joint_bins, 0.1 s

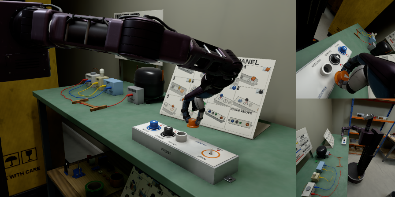R joints 79 72 -95 70 128 -81 -102, 422 -399 105, -2 -3 -100, -3 100 -3, 19, tips 11 24 103, 20 55 105, 4 57 105, -9 36 47, -18 35 43. Torso joints 709. Base. Camera -157 -904 380, 60 75 -26, 78 -62 0

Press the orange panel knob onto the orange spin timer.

135 132 113 115 136 127 118 13 128 128 128 128 128 128 128 128 128 128 128 128 128 128 128 128 128 128 128
